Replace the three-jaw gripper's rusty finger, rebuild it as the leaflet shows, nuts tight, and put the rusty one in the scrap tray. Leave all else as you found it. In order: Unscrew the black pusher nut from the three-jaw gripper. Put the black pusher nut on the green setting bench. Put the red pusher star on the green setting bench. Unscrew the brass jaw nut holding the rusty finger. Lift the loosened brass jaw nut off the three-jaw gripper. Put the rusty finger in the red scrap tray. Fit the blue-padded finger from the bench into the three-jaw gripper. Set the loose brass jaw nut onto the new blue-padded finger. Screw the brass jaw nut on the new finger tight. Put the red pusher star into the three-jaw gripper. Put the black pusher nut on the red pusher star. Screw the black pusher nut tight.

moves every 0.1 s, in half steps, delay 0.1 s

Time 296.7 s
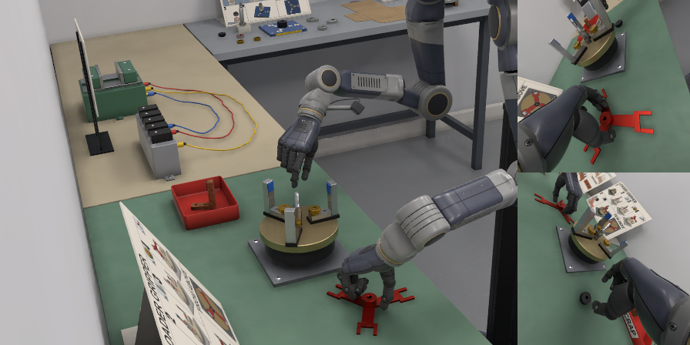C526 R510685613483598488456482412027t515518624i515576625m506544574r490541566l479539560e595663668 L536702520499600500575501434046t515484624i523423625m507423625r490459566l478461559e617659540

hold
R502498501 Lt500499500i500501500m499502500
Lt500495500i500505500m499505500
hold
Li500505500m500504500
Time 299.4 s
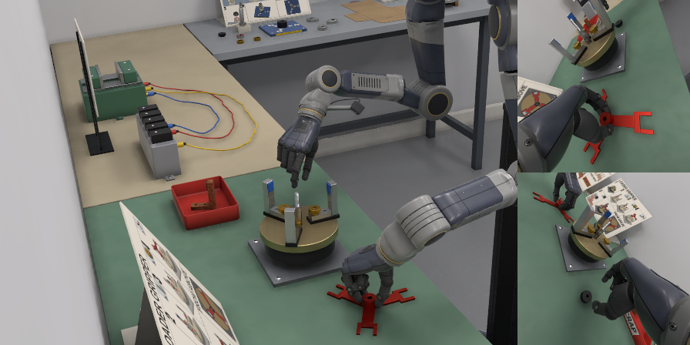C526 R510685613484598489456483412027t515518624i515576625m506544574r490541566l479539560e595663668 L536702520499600500575500434021t515473624i523438625m506437625r490459558l478459552e617659540

Ll500499499
R502500501
hold
L501496502
L501482502
L501462502t500492498i500504499m500504499r500499499
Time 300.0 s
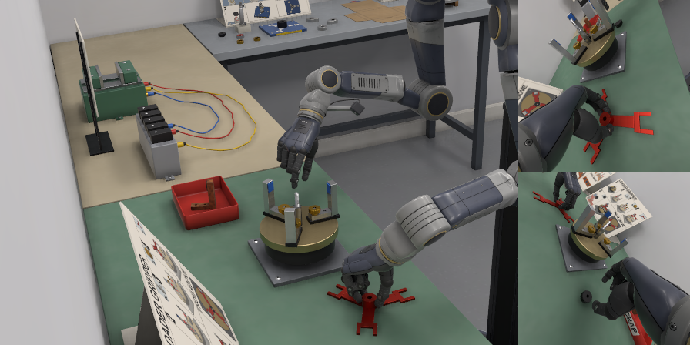C526 R510685613484598489456483412027t515518624i515576625m506544574r490541566l479539560e595663668 L536702520500600500575500434021t515473624i523437626m506437625r490458556l478458551e617659540

L501444504e502492479
L498428507r500499500
L494412514t501491498m500505498
L488404522t501490497i499505498m500506497
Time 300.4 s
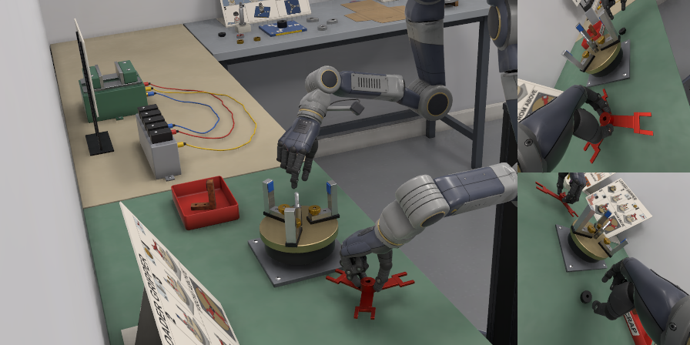C526 R510685613484598489456483412027t515518624i515576625m506544574r490541566l479539560e595663668 L536690520499600500575500434021t515473624i524438626m506436625r490457556l478458551e618658536

L483404532t501489497
L477406542500502500500
L471412550
L466420559e457470455
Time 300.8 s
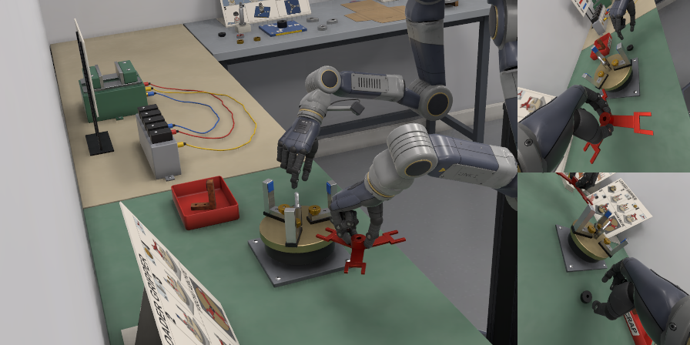C526 R510685613484598489456483412027t515518624i515576625m506544574r490541566l479539560e595663668 L532670526500600500574500433021t515473624i524438625m506437625r490457556l478458551e613654528

L462430566
L458440574
L453450579
L450460584
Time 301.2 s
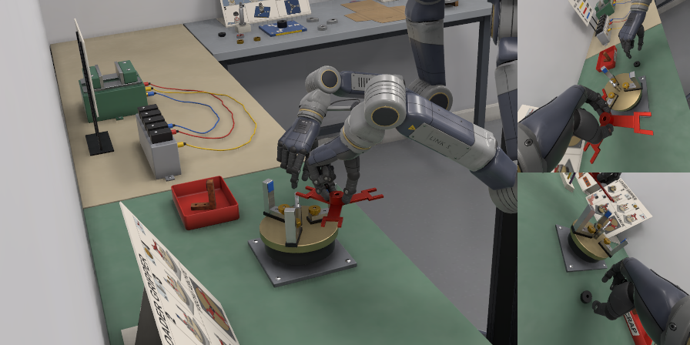C526 R510685613484598489456483412027t515518624i515576625m506544574r490541566l479539560e595663668 L523655540500600500574500433021t515473624i524438625m506436625r490457556l478458551e602648520

L449474587
L452488583500502500500
L459506571e455486510
L469522555e475498514
